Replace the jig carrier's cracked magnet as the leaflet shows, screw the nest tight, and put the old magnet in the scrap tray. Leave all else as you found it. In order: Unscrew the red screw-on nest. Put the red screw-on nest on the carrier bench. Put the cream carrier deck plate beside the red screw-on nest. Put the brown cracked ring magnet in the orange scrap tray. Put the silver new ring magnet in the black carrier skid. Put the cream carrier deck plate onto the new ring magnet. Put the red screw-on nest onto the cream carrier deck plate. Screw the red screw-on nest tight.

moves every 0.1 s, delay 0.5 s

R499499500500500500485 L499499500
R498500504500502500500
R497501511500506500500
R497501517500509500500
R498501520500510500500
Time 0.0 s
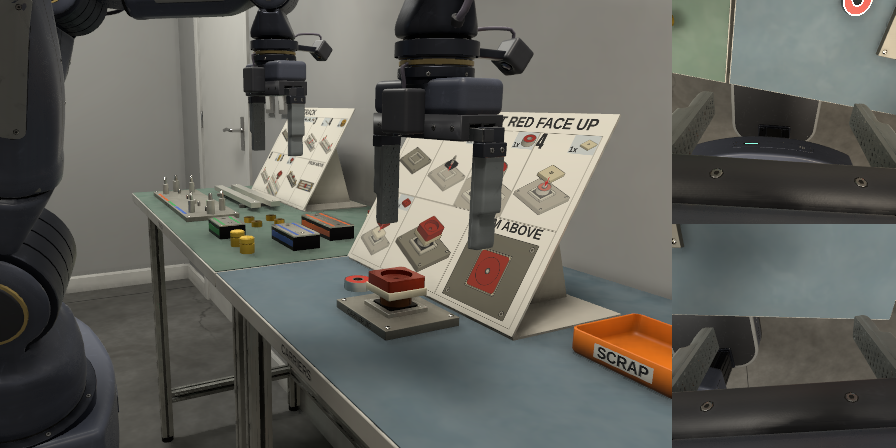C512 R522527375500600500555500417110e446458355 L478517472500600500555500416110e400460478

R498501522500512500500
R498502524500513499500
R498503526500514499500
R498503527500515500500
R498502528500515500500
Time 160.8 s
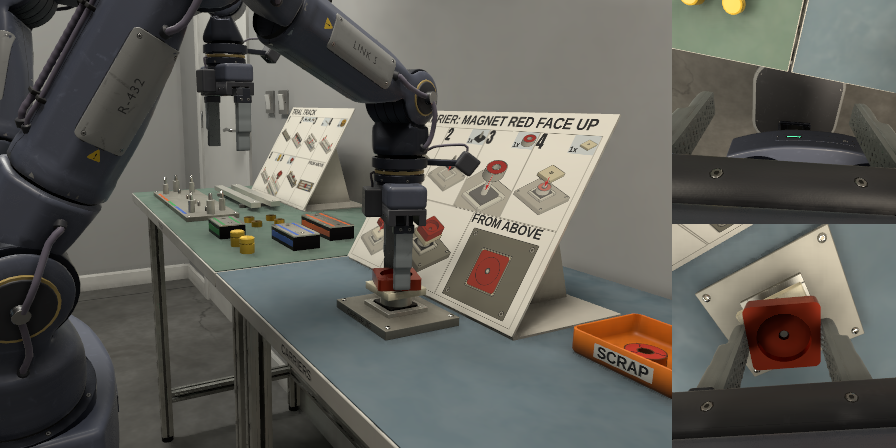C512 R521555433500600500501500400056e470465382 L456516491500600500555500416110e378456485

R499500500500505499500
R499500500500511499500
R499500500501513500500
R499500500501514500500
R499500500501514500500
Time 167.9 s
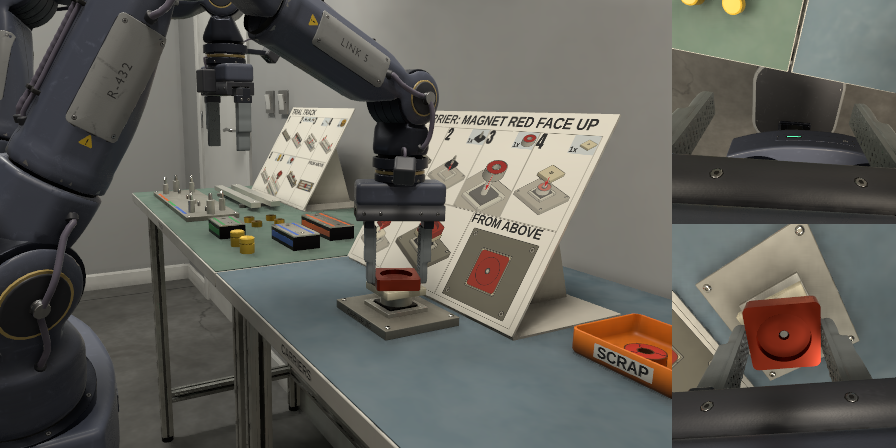C512 R521555433500600500400500496056e464463390 L456516491500600500555500416110e378456485

hold
hold
R499498499501503500500
hold
hold
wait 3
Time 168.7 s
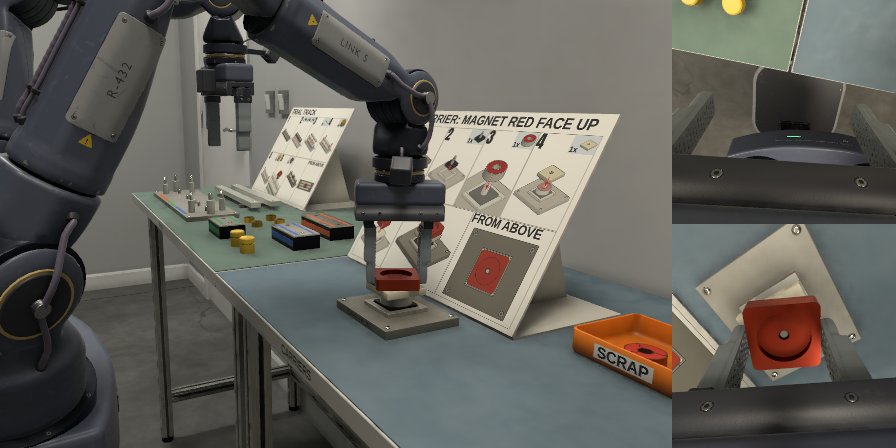C512 R521555433500600499400500499056e464463390 L456516491500600500555500416110e378456485

R499498500500504500500
hold
R500498500500504500500
R500498500500505500500
R500498500500505500500
R500498500500505500500
R500498500500505500500
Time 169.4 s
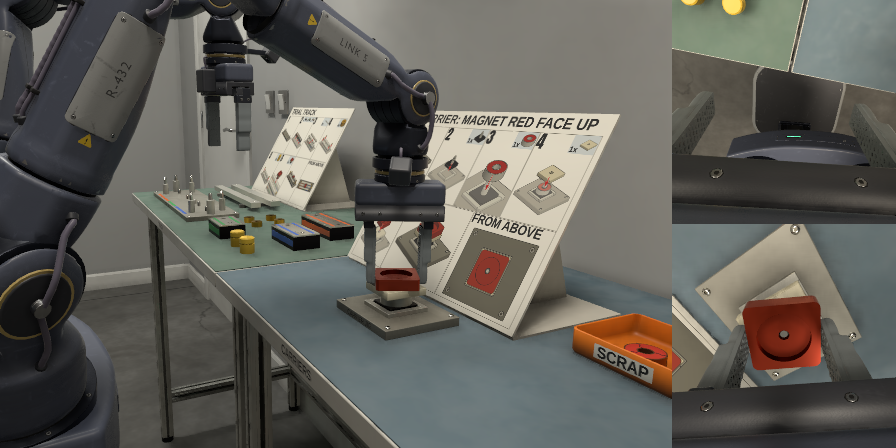C512 R521555433500600500400500501056e464463390 L456516491500600500555500416110e378456485

R500498500500505499500
R500498500500506499500
hold
R500498499500505499500
hold
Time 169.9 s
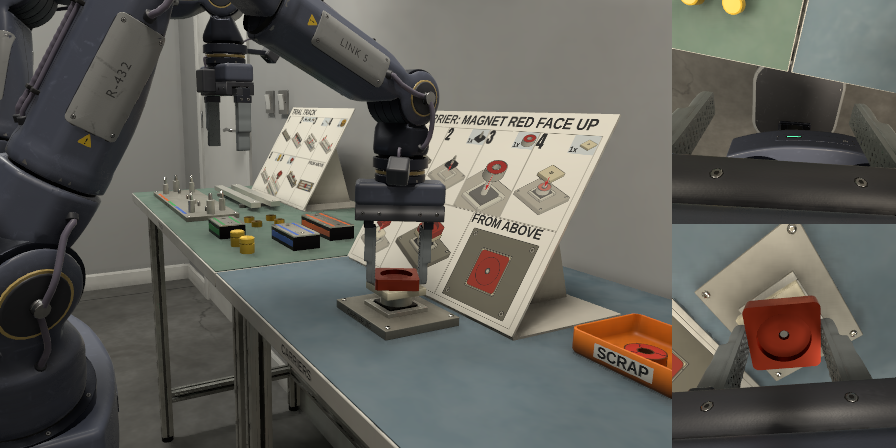C512 R521555433499600500400499505056e464463390 L456516491500600500555500416110e378456485

hold
R499498499500504500500
hold
R499498499500504500500
hold
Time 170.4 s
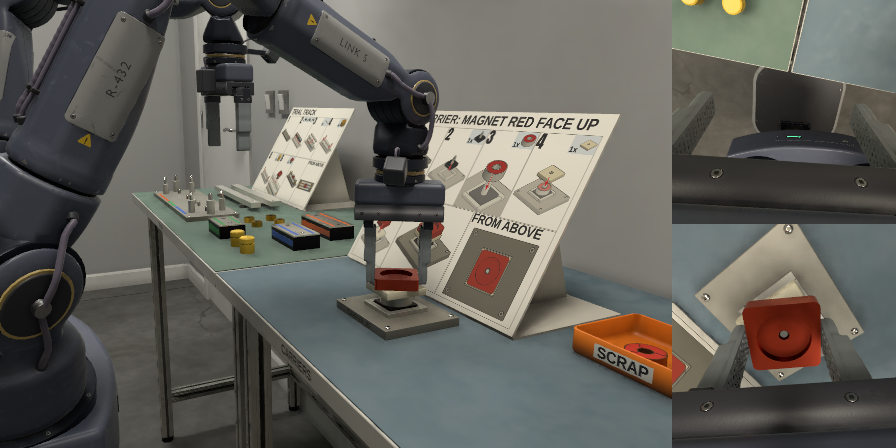C512 R521555433499600500400499508056e464463390 L456516491500600500555500416110e378456485

R499498499500505500500
hold
hold
R499499500500500500500
hold
hold
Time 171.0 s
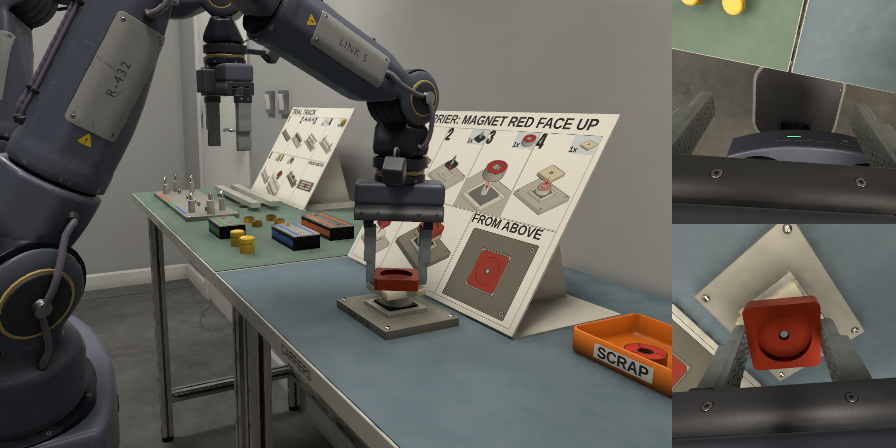C512 R521555433499600500400499510056e464463390 L456516491500600500555500416110e378456485

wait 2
R499499499500501500540
R499499499500501500540
R499499499500500500540
R499499500500500500540
R499499500500500500530
hold
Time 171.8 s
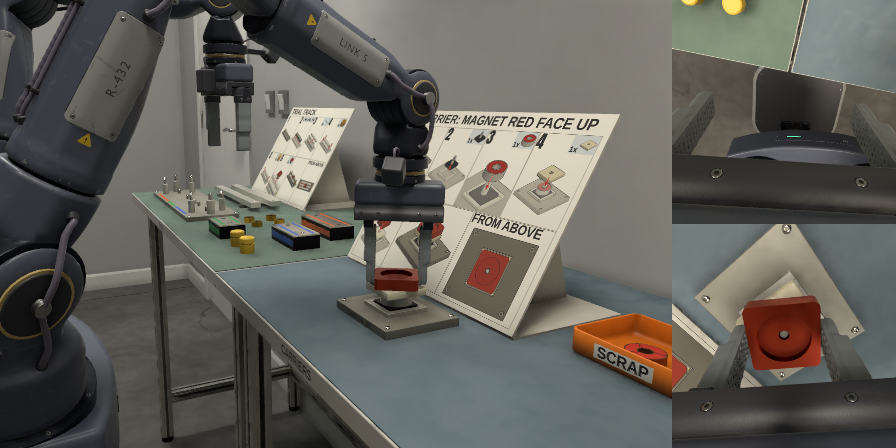C512 R521555433499600500401499510056e464463390 L456516491500600500555500416110e378456485

hold
hold
hold
R499493500
R499487500500500499500
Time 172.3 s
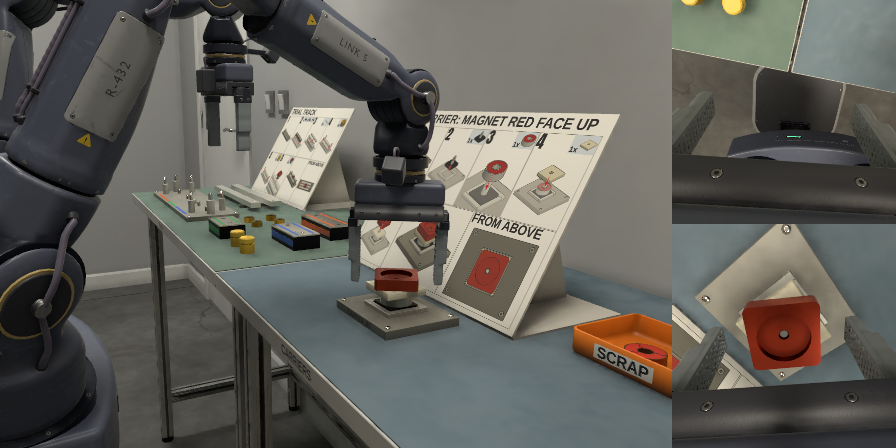C512 R521555432499600500401499510096e464463390 L456516491500600500555500416110e378456485

R499484500
R499485500
R500487500500498500500
R499490500500496500500
R498489500500493500500
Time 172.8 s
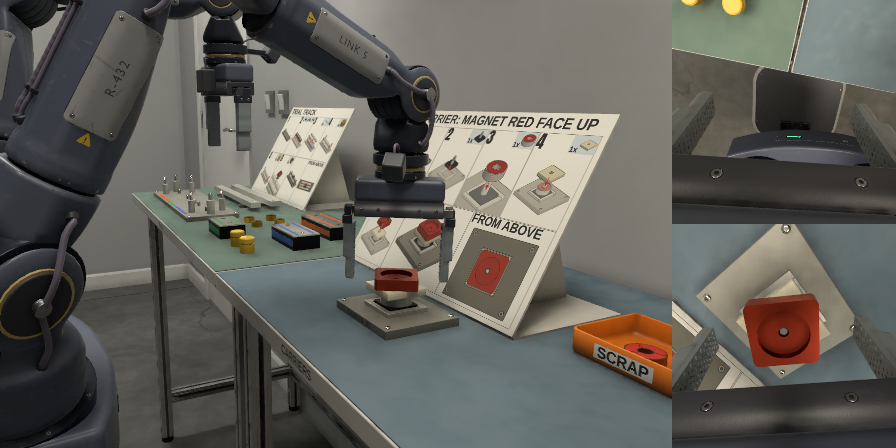C512 R521553433499600500401499510110e463463390 L456516491500600500555500416110e378456485

R498486499500490500500
R499482497500488500500
R499480494500486500500
R497479489500484500500
R496480484500484500500
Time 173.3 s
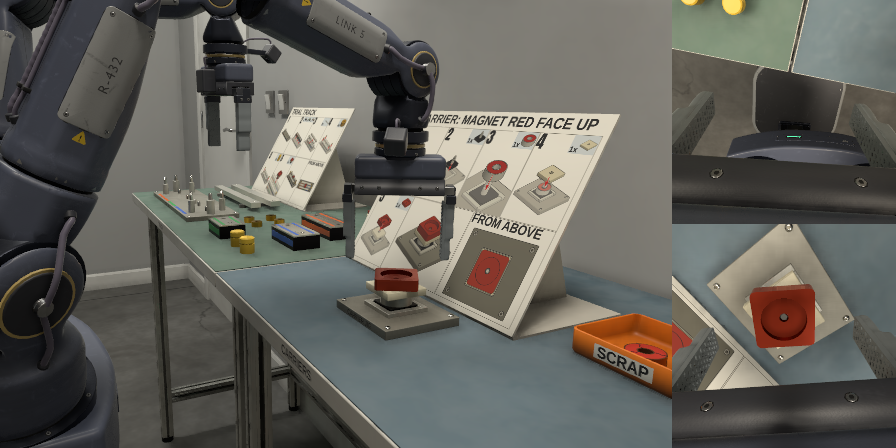C512 R521547433500600500400500506110e462461388 L456516491500600500555500416110e378456485

R496482480500483500500
R495486479500483500500
R496488479500483500500
R496488478499483500500
R496489479499485500500
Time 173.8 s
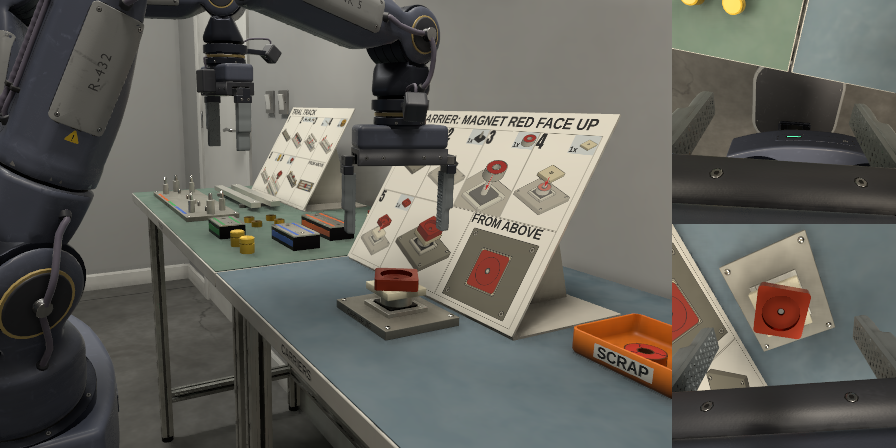C512 R520536429500600500402500479110e460460384 L456516491500600500555500416110e378456485

R495489481500486500500
R495489484500487500500
R496491486500489500500
R498494490500492500500
R499495492500495500500
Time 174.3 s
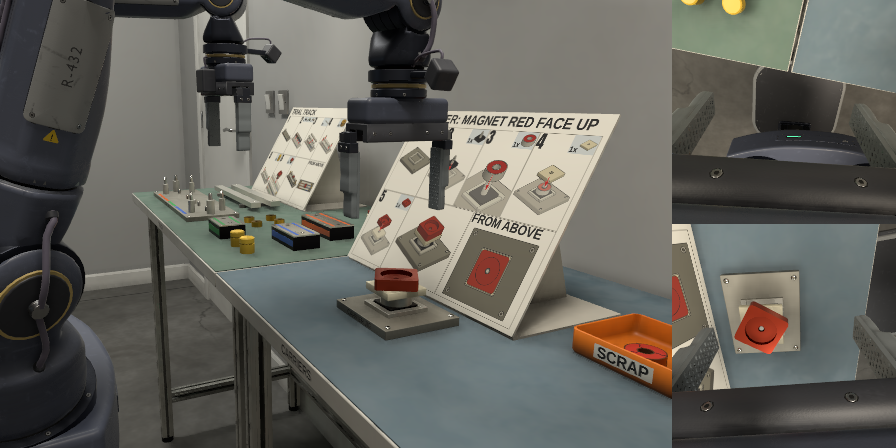C512 R518529418500600500414500449110e455458374 L456516491500600500555500416110e378456485

R499497496500497500500
hold
hold
hold
hold
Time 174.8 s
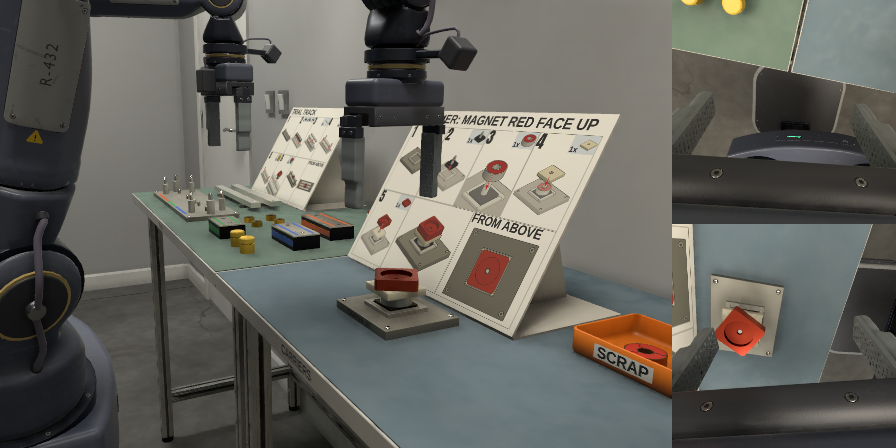C512 R517525410500600500426500433110e452457368 L456516491500600500555500416110e378456485

hold
R499500500
hold
hold
hold
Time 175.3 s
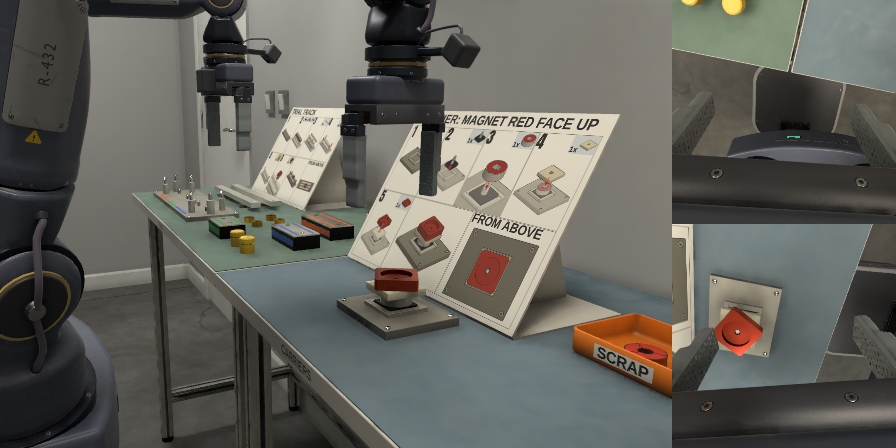C512 R517525409500600500427500431110e451457367 L456516491500600500555500416110e378456485

hold
hold
hold
hold
hold
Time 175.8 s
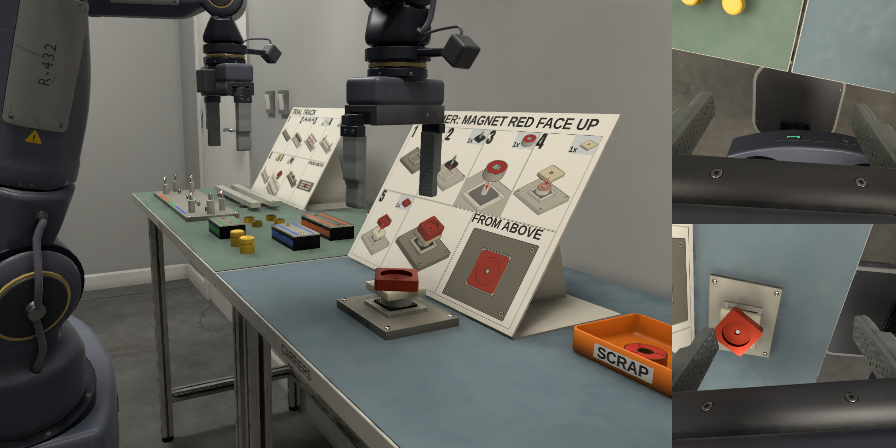C512 R517525410500600500427500431110e451457367 L456516491500600500555500416110e378456485

done
